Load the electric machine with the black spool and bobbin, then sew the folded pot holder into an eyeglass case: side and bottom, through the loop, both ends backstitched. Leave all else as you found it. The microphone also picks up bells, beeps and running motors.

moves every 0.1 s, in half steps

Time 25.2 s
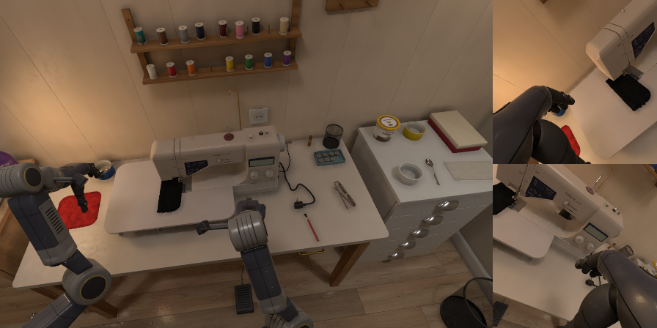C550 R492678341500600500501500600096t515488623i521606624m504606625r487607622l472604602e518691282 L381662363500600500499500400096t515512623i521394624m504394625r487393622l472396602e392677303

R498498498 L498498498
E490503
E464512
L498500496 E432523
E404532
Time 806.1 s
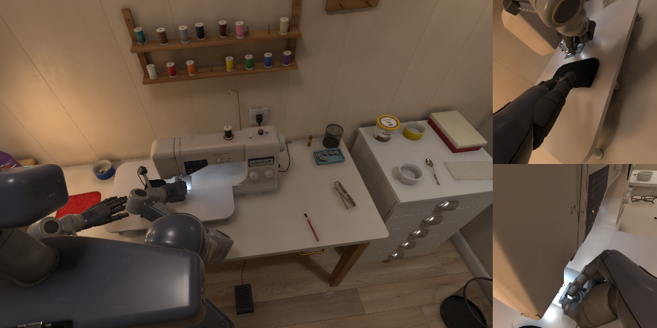C550 R420730413485579560596499526000t518535623i517552622m506544567r490540560l479540554e467714342 L367727369505599515440515422030t556396574i527356597m504347601r482355598l460377585e366719281

Rm500500497r500501497l500501498
Rm500500497l500501498
hold
Rt497495502i498510504m500500510r500499509l501498507
R506498499t496494502
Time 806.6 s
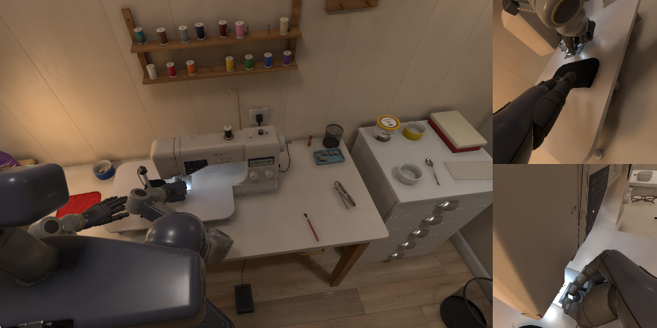C550 R420729414485579560597499526002t517534624i516557624m507543570r491540562l479539556e467714342 L367727370505599515440515422030t556396574i527356597m504347601r482355598l460377585e366719281

R506500499t496494502l500499506
R504502498t496495501i499505501
R504504498
R504504498t496497500
R504504498
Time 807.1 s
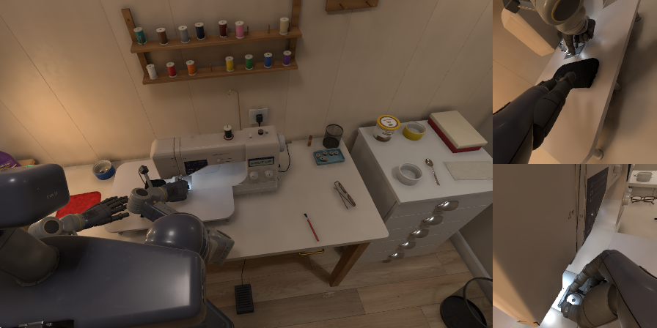C550 R422729414485578560597499526009t516530625i515562625m507544575r490540566l479539560e468714342 L368727369505599515440515422030t556396574i527356597m504347601r482355598l460377585e366719281

Rt495499500i499502500
hold
Rt495500500
Rt495501500
Ri500499500
Rt494501500
hold
Rt494501499
Rt494502499
hold
Rt494502499
hold
Rt494502499
Rt494503499
hold
Rt493503498
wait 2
Rt493504499
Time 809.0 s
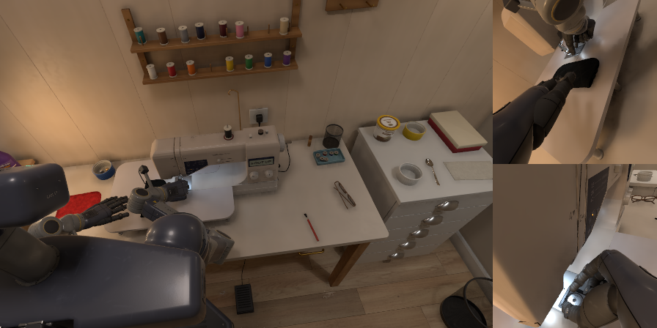C550 R421729414485578560597499526008t515530624i515562625m507544575r490540566l479539560e468714342 L367727370505599515440515422030t556396574i527356597m504347601r482355598l460377585e366719281

hold
hold
hold
Rt493504498
R504504496
Rt493505498
hold
hold
hold
hold
Rt493506499
hold
hold
hold
Rt493506498
hold
R504504496
Rt493506497
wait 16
R506502497t492507498
hold
hold
Rt493507498
hold
hold
Rt493507497
hold
hold
hold
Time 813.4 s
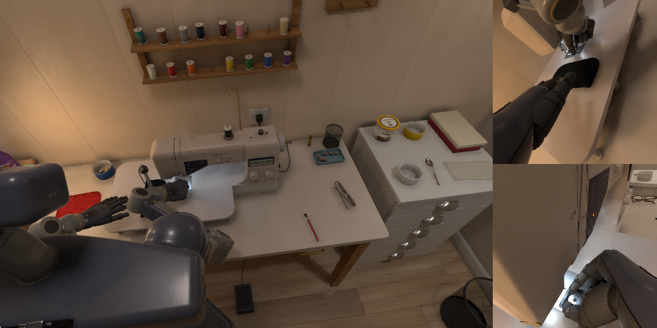C550 R421729414484578560596499526008t515531624i515562625m507544575r490540566l479539560e468714342 L367727370505599515440515422030t556396574i527356597m504347601r482355598l460377585e366719281

Rt494508497
hold
hold
R506500497
hold
Rt494508498
hold
hold
hold
Rt495508497
hold
hold
hold
Rt495509497
hold
Rt496509497
hold
hold
R507500495
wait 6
Rt496509498
hold
hold
Rt497509497
hold
Rt497508497
hold
hold
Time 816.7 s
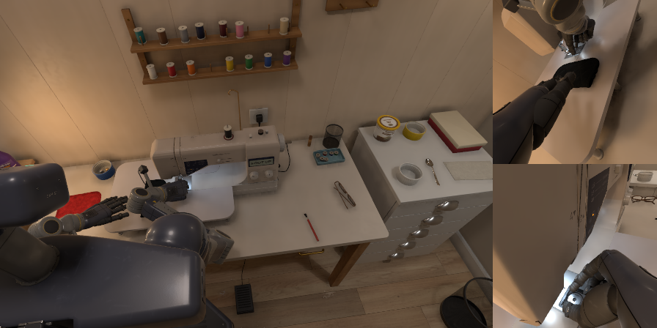C550 R421729414485578560596499526007t515531624i515562625m507544575r490540566l479539560e468714342 L367727370505599515440515422030t556396574i527356597m504347601r482355598l460377585e366719281

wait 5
R508498497
Rt497508498
hold
hold
hold
Rt498509497
hold
hold
hold
Rt498510498
hold
hold
Rt499510497
hold
hold
hold
hold
R508498499t499509497
hold
hold
hold
Rt499510497
hold
hold
Rt499511497
hold
hold
R508498499
R508498501
hold
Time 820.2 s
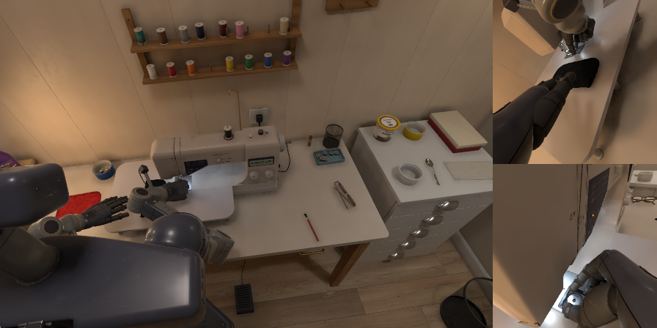C550 R421729414484579560596499527008t515530625i515562625m507544575r490540566l479539560e468714342 L367727369505599515440515422030t556396574i527356597m504347601r482355598l460377585e366719281

Rt500512497
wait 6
R508496501
Rt500513497
hold
R508498499t501513496
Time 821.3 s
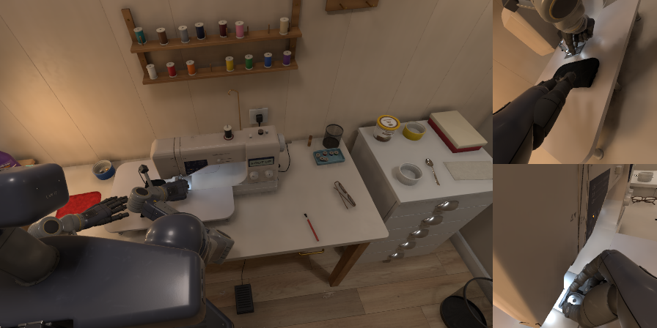C550 R421729414484579560596499527008t514530625i515562625m507544575r490540566l479539560e468714342 L367727370505599515440515422030t556396574i527356597m504347601r482355598l460377585e366719281

hold
hold
hold
hold
Rt501513496
hold
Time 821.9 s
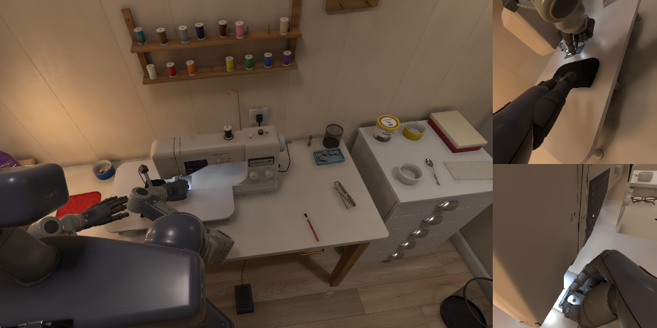C550 R421729414484579560596499527008t515530625i515562625m507544575r490540566l479539560e468714342 L367727370505599515440515422030t556396574i527356597m504347601r482355598l460377585e366719281

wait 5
Rt501513496
hold
hold
hold
R510496501
hold
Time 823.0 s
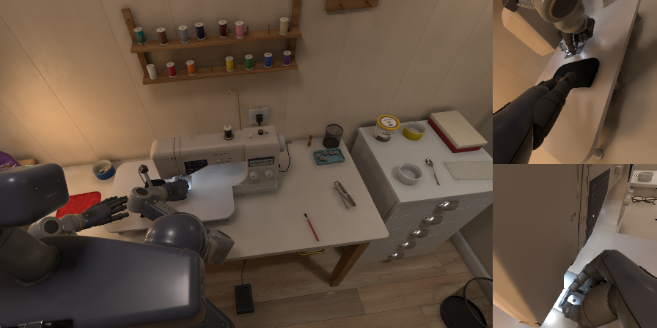C550 R421729414484579560596499527008t515530625i515562625m507544575r490540566l479539560e468714342 L367727370505599515440515422030t556396574i527356597m504347601r482355598l460377585e366719281

hold
hold
Rt502514496
hold
hold
hold
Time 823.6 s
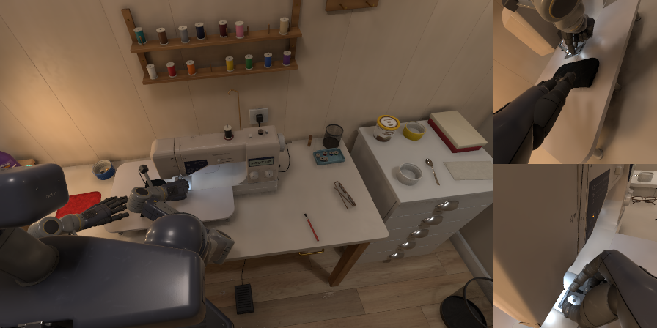C550 R421728414484579560596499527008t515530625i515562625m507544575r490540566l479539560e468714342 L367727369505599515440515422030t556396574i527356597m504347601r482355598l460377585e366719281

hold
hold
hold
Rt501514496
hold
hold
hold
Rt501515496
hold
hold
R510496499
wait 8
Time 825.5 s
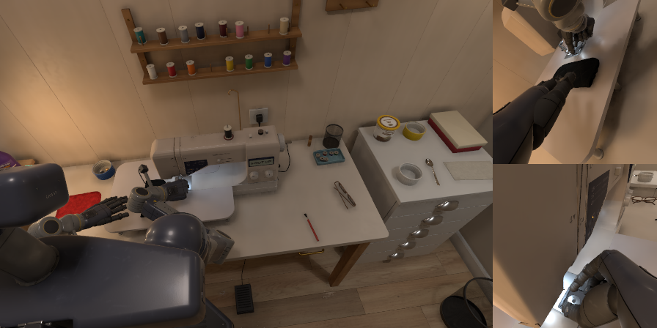C550 R421728414484579560596499527008t516530625i515562625m507544575r490540566l479539560e468714342 L367727370505599515440515422030t556396574i527356597m504347601r482355598l460377585e366719281

R510496501
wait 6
R510498501
hold
hold
hold
Rt500515495
hold
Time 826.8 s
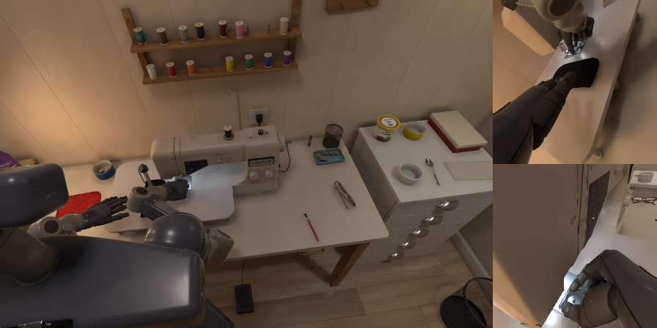C550 R421728414484579560596499527008t515530625i515562625m507544575r490540566l479539560e468714342 L367727370505599515440515422030t556396574i527356597m504347601r482355598l460377585e366719281

R512496501
hold
Rt500499500
Rt500490503
R498498498t500489504
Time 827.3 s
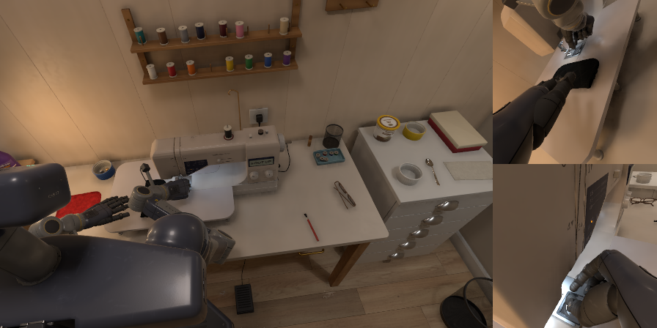C550 R423727414485579560597499526000t515541621i515562625m507544575r490540566l479539560e468714342 L368727370505599515440515422030t556396574i527356597m504347601r482355598l460377585e366719281

Rt500493502
R500498500
Rt500498500
hold
hold
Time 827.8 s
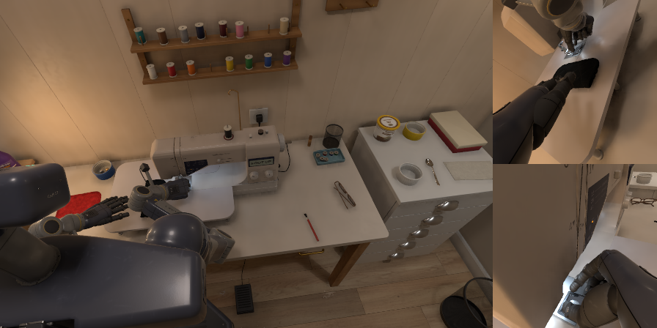C550 R423727415485579560597498526007t515532624i515562625m507544575r490540566l479539560e468714342 L368727370505599515440515422030t556396574i527356597m504347601r482355598l460377585e366719281

R500492496t500504500i501496500
R501486492t500504499i500496499m500500499r500500499
R501486490t500502500i500497500
R499488488498500500500t500502499i500497499
R500492482494502499500t500507498i501492498m500500498r500501498l500500498
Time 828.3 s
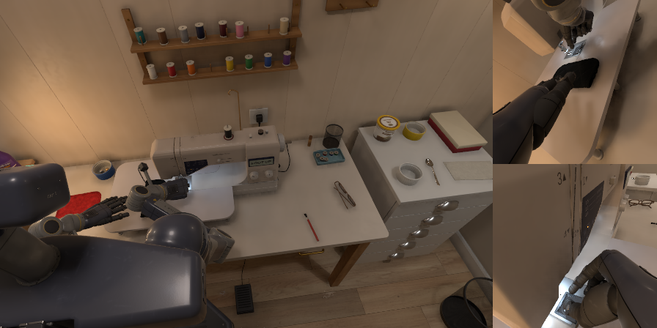C550 R423725412485579559597499526000t515535623i516557625m507544574r490540565l479539560e468714342 L368727370505599515440515422030t556396574i527356597m504347601r482355598l460377585e366719281

R499492476492504497500t500499500i500499500m499500500r500500501l501500500
R499494472490504497500t500503499i500497499m500500499r499500500l500500499
R499496470490502499500t499497502i499504502m500500502r500500501l500500501e485506490
R499500472490502499500t500501500i500499500m500500501e471518469
R499504474490504497500t501506499i501494498m500500498r500501498l500500498e462520458
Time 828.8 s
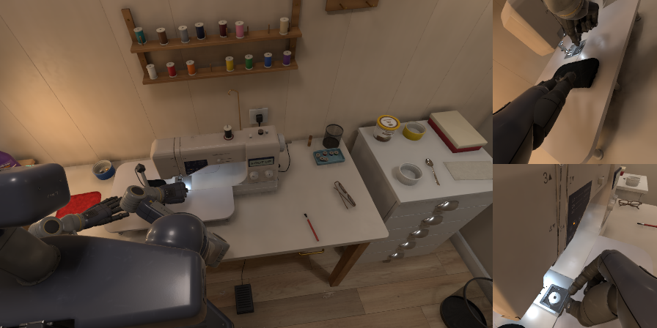C550 R423724405489585552597499523000t515537623i516555625m506544574r490540566l479539559e463715340 L368727370505599515440515422030t556396574i527356597m504347601r482355598l460377585e366719281

R500510482492504497500t500499500i500502500m500499500r500500501l500500501e471514469
R501512492496502498500t500497501m500500501l500500501e488506483
R502514496m500500502e497504490
R500514498t500498501
R500508498
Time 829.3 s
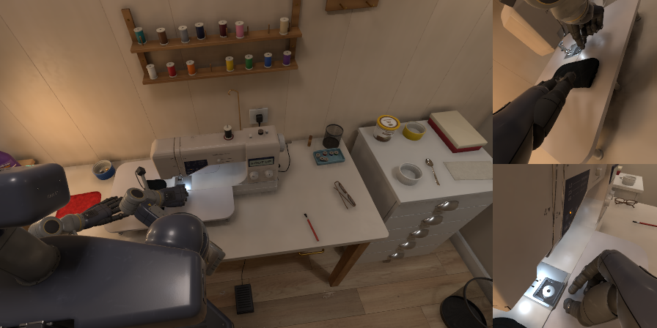C550 R423728403491586549598498522000t515536624i516558625m506544574r490540566l479539560e460718334 L368727370505599515440515422030t556396574i527356597m504347601r482355598l460377585e366719281

R500502498
hold
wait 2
R500502498
R500506498
hold
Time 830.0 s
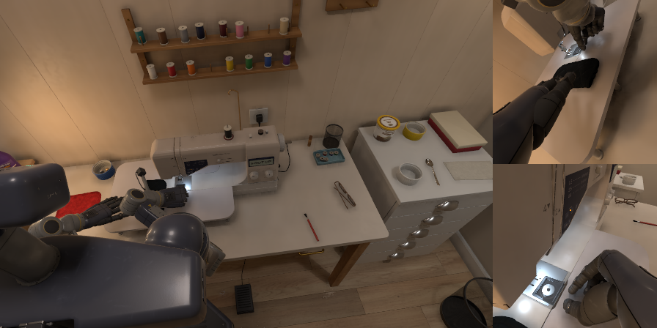C550 R423729403491586550598498522000t515535624i516558625m506544575r490540566l479539560e460718333 L368727370505599515440515422030t556396574i527356597m504347601r482355598l460377585e366719281

R500502498
hold
hold
R502500500
Rt499499500
hold
R500500498
Rt498499500
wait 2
R500500500498500502500
R500500502498500504500
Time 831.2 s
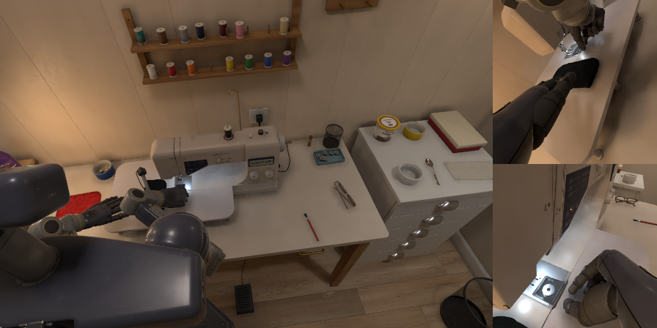C550 R423729403490587549598499522000t515535624i516558625m506544575r490540566l479539560e460718334 L367727370505599515440515422030t556396574i527356597m504347601r482355598l460377585e366719281

R500500502499500506500
R502500502499500506500
R502500502499500506500
R502500502499500506500
R502500502500500504500
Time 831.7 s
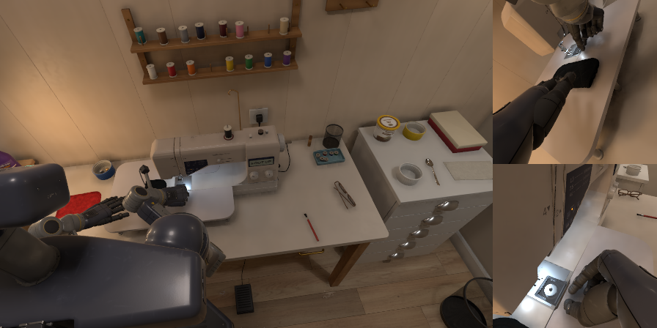C550 R423729404485587548597505522001t514535624i516558625m506544575r490540566l479539560e460718333 L368727370505599515440515422030t556396574i527356597m504347601r482355598l460377585e366719281

hold
R500500500
hold
Rt500500501
hold
hold
Rt501499500
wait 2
R500500500
Rt500500499
